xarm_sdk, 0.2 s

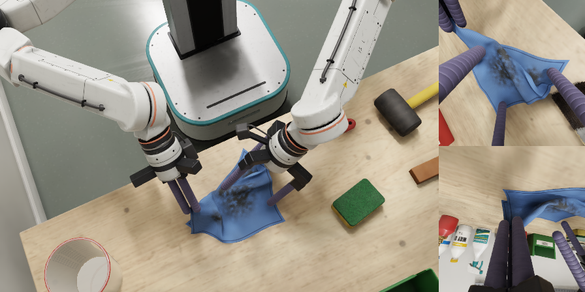R 708 -332 977, 65 5 -76, -70 45 -56, 9. L 702 -199 943, -1 -56 -83, -85 44 -29, 112. Camera 981 -335 1958, -35 10 -93, 42 91 -5
right.set_servo_cartesian([708.3, -331.7, 976.8, -143.6, 18.8, -109.2])
right.set_gripper_position(63)
left.set_servo_cartesian([701.6, -198.7, 943.1, -160.7, -28.8, -127.1])
left.set_gripper_position(821)

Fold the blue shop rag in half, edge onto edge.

right.set_servo_cartesian([707.9, -331.6, 977.3, -143.6, 18.9, -109.2])
right.set_gripper_position(29)
left.set_servo_cartesian([701.0, -190.9, 957.6, -161.1, -21.8, -135.4])
left.set_gripper_position(652)
